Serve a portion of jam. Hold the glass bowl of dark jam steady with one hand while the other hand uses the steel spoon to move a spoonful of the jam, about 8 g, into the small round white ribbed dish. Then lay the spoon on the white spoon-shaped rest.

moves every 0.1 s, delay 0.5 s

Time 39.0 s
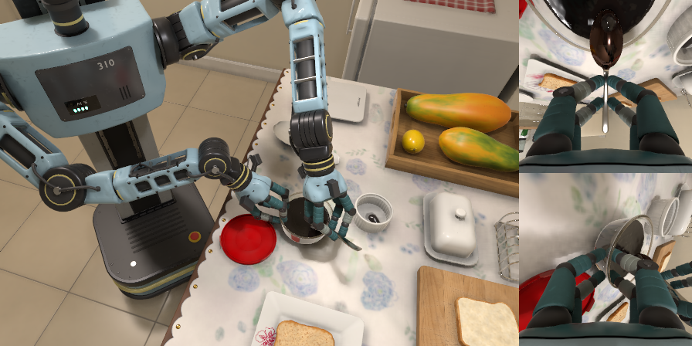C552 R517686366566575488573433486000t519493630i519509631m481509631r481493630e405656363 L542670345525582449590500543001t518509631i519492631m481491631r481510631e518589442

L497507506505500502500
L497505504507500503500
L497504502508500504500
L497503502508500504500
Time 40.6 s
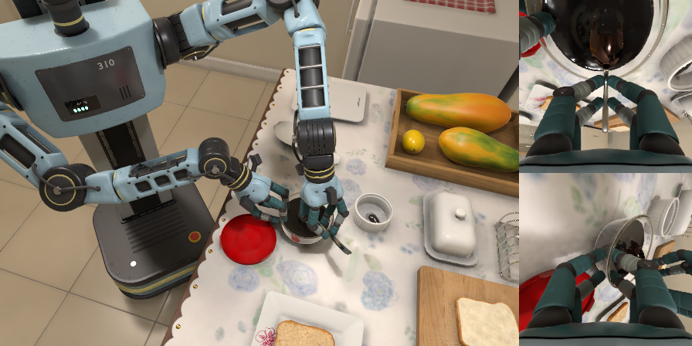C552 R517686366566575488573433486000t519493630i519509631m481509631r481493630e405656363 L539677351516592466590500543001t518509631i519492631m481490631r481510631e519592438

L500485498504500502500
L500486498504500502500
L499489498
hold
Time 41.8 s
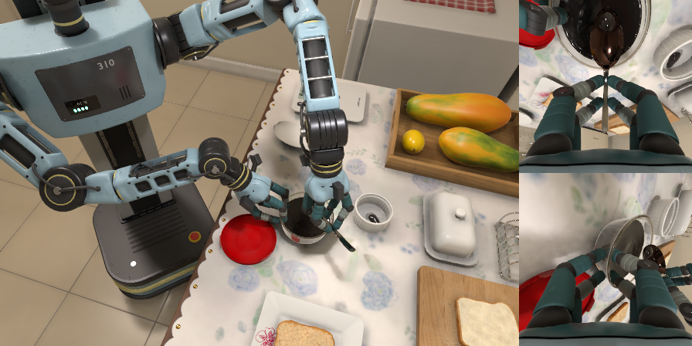C552 R517686366566575488573433486000t519493630i519509631m481509631r481493630e405656363 L540669350513595473590500543001t518509631i519492631m481490631r481510631e518591436

L505497488480500490500
L504502490481500491500
L500507494485501493500
L497510500491500496500
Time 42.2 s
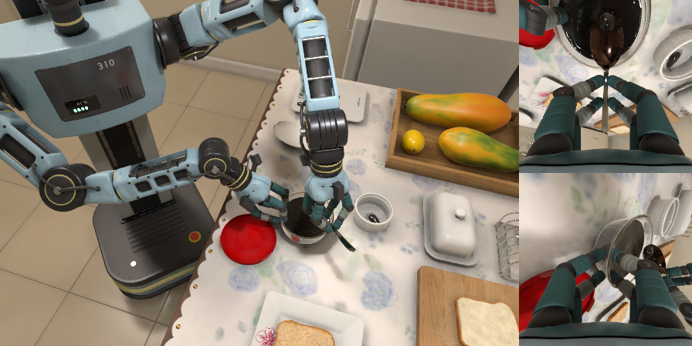C552 R517686366566575488573433486000t519493630i519509631m481509631r481493630e405656363 L540669350513595472590500543001t518509631i519492631m481490631r481510631e518591437

L495510505e502502503
L495510507499500500500e503504503
L495509508
L495509508501500501500
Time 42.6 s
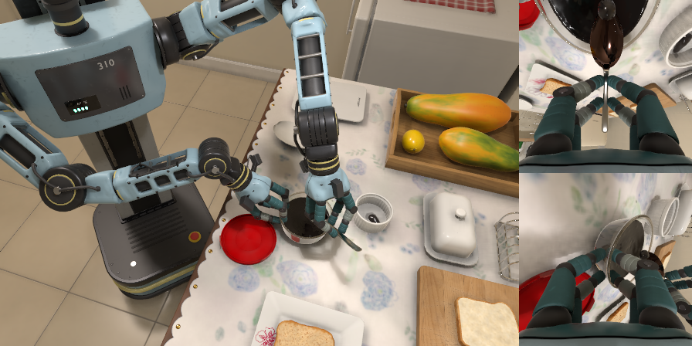C552 R517686366566575488573433486000t519493630i519509631m481509631r481493630e405656363 L542668346522587456590500543001t518509631i519492631m481490631r481510631e518589440

L495509509502500501500
L495509508503500501500
L495508507503500501500
L496506505505500502500
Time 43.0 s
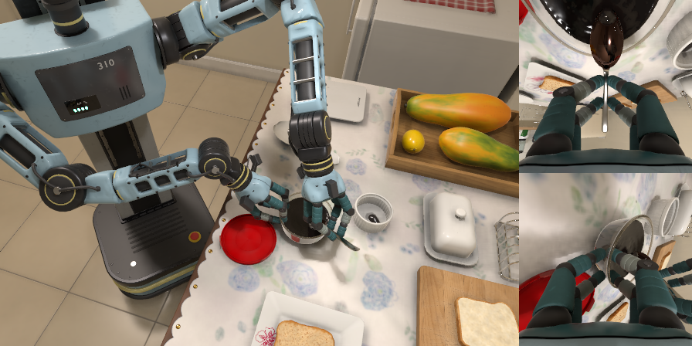C552 R517686366566575488573433486000t519493630i519509631m481509631r481493630e405656363 L541671346525582449590500543001t518509631i519492631m481490631r481510631e518589441

L497505504506500503500
L498504503507500503500
L498504503508500503500
L498502502508500503500
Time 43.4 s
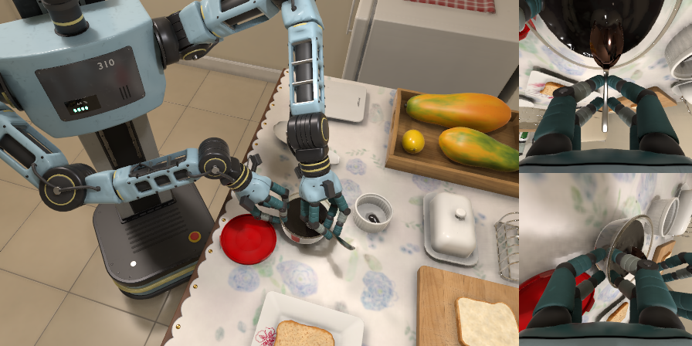C552 R517686366566575488573433486000t519493630i519509631m481509631r481493630e405656363 L540675349524584450590500543001t518509631i519492631m481490631r481510631e519590442

L497502502507500504500
L497499501506500503500
L498497502505500503500
L498494501504500502500
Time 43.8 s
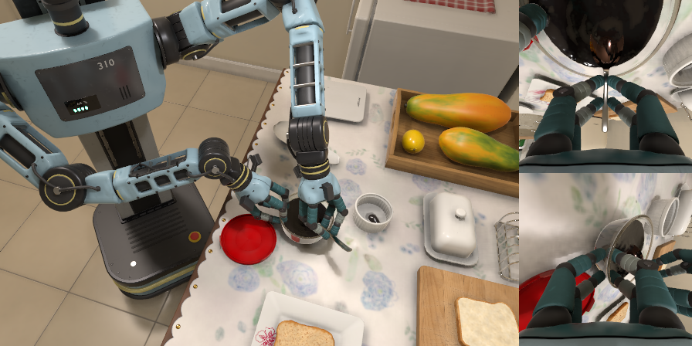C552 R517686366566575488573433486000t519493630i519509631m481509631r481493630e405656363 L540677350521587456590500543001t518509631i519492631m481490631r481510631e519591441

L498493501503500502500
L499493500503500501500
L499493500503500501500
L499492500503500501500
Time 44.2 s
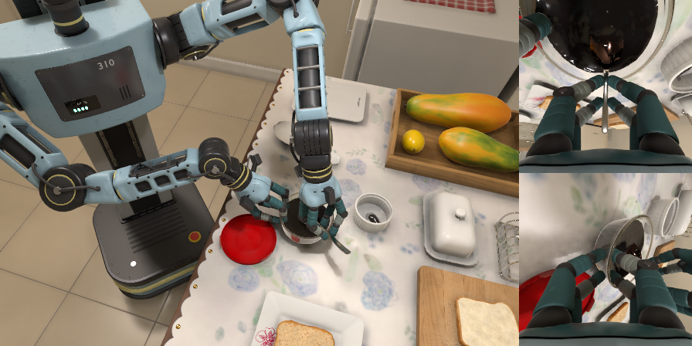C552 R517686366566575488573433486000t519493630i519509631m481509631r481493630e405656363 L539678351518591463590500543001t518509631i519492631m481490631r481510631e519592439

L498492501503500501500
L499491501503500501500
L499489500503500501500
L499486499503500501500
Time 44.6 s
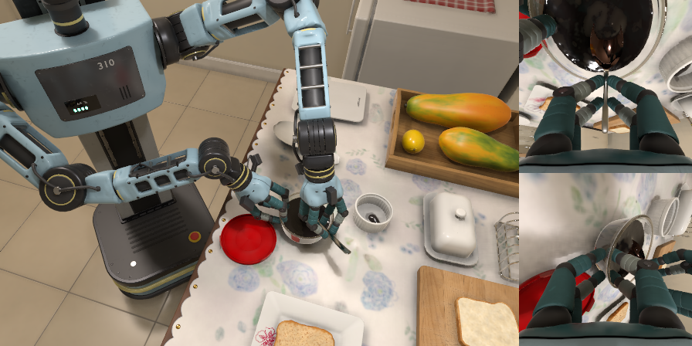C552 R517686366566575488573433486000t519493630i519509631m481509631r481493630e405656363 L539677351516593467590500543001t518509631i519492631m481490631r481510631e519592438

L500484498502500501500
L499485499502500501500
L500488499
L499492500
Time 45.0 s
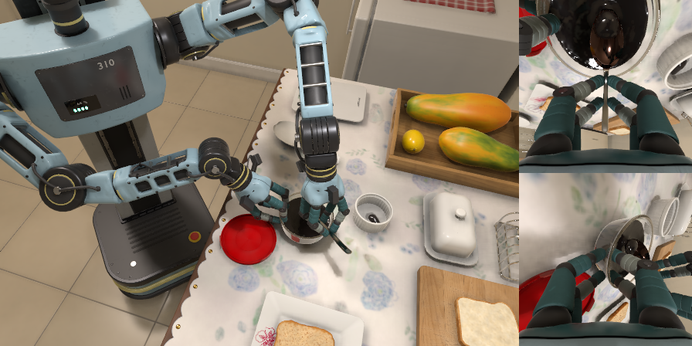C552 R517686366566575488573433486000t519493630i519509631m481509631r481493630e405656363 L539675351515594470590500543001t518509631i519492631m481490631r481510631e519592437

hold
hold
hold
hold
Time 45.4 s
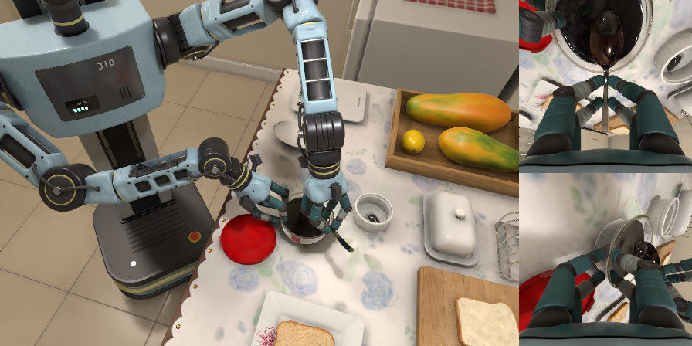C552 R517686366566575488573433486000t519493630i519509631m481509631r481493630e405656363 L539670351513595473590500543001t518509631i519492631m481490631r481510631e518591437

hold
hold
hold
hold
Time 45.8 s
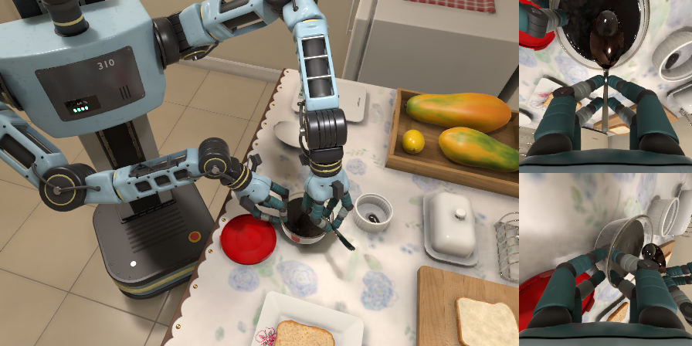C552 R517686366566575488573433486000t519493630i519509631m481509631r481493630e405656363 L539669351513596473590500543001t518509631i519492631m481490631r481510631e518590437

L506498500500501500500
L514496501499502500500
L529494501498503499500
L541492503497505499500
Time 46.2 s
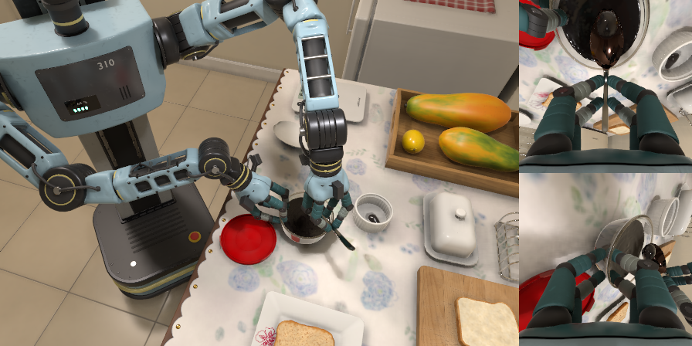C552 R517686366566575488573433486000t519493630i519509631m481509631r481493630e405656363 L539669351513596473590500543001t518509631i519492631m481490631r481510631e518590437

L553490505495506498500
L559489507493506497500
L562490511489506495500
L559491515485506493500
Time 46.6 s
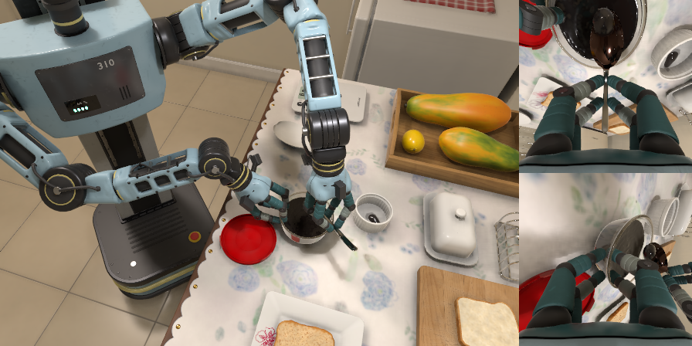C552 R517686366566575488573433486000t519493630i519509631m481509631r481493630e405656363 L541668351513595473591500543001t518509631i519492631m481490631r481510631e518591437

L547493519480505492500
L532494521477503490500e511525550
L515496523474501490500i499510496m499513494r499487494
L502497523472501490500
